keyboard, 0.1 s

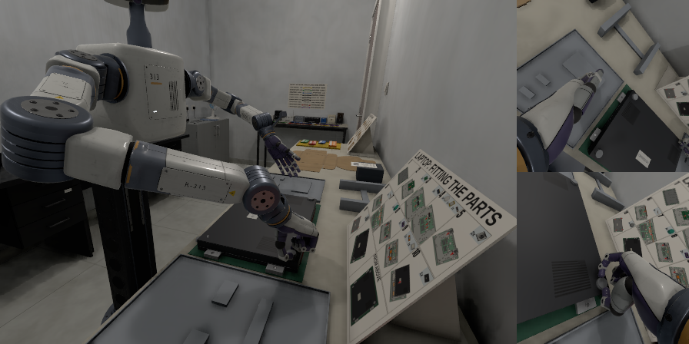R 89 361 500, 2 100 1, 85 -3 52, 4, tips 6 33 107, 27 59 108, 7 45 70, -10 41 63, -22 40 56. L 105 270 966, 1 50 -86, -70 -61 -37, 30, tips 56 -104 74, 27 -143 97, 4 -154 102, -18 -145 97, -40 -123 85. Base. Camera 380, 1 30 95, 100 -3 0

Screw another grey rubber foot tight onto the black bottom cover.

R> x4 index -2 -1 0 L> x1
